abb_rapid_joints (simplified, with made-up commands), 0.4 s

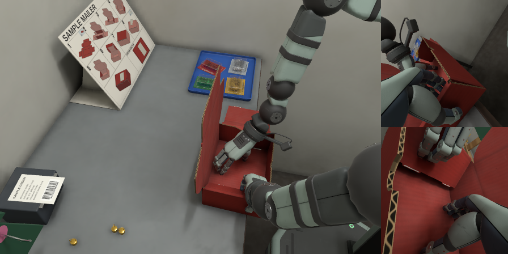R joints 105 -10 17 98 -2 27 -36, 482 -7 773, 8 -7 -99, 73 68 1, 74, tips 11 -4 105, 17 83 106, 3 83 105, -11 86 102. L joints 110 25 15 108 -16 -5 -113, 431 122 811, 21 -1 -98, 3 100 0, 42, tips 13 -15 104, 17 -70 106, 3 -71 105, -11 -66 102. Torso joints 747. Base. Camera 508 538 1504, 13 -67 -73, -98 -21 2
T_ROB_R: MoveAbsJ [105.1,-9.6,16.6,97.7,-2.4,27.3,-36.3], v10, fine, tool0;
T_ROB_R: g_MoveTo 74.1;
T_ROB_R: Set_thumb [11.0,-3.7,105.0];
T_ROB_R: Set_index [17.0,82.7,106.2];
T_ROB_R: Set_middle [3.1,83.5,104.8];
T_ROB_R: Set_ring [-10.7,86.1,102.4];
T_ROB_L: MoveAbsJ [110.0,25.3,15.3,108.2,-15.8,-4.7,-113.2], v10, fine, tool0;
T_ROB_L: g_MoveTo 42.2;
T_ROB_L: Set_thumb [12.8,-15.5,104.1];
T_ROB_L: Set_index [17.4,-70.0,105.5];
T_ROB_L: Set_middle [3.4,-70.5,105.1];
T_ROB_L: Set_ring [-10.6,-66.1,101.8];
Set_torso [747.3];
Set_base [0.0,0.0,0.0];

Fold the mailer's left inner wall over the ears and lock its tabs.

T_ROB_R: MoveAbsJ [103.6,-9.6,16.0,96.8,-2.8,27.1,-36.8], v20, fine, tool0;
T_ROB_R: g_MoveTo 77.1;
T_ROB_R: Set_thumb [12.9,-5.4,104.1];
T_ROB_R: Set_index [17.2,84.9,105.2];
T_ROB_R: Set_middle [3.2,85.2,105.4];
T_ROB_R: Set_ring [-10.8,86.0,102.5];
T_ROB_L: MoveAbsJ [108.8,25.6,14.8,107.0,-16.3,-5.2,-114.0], v30, fine, tool0;
T_ROB_L: g_MoveTo 30.8;
T_ROB_L: Set_thumb [12.8,-20.9,104.1];
T_ROB_L: Set_index [17.3,-62.3,105.5];
T_ROB_L: Set_middle [3.4,-65.6,105.1];
T_ROB_L: Set_ring [-10.6,-61.7,101.9];
Set_torso [746.5];
Set_base [-0.1,0.0,0.0];
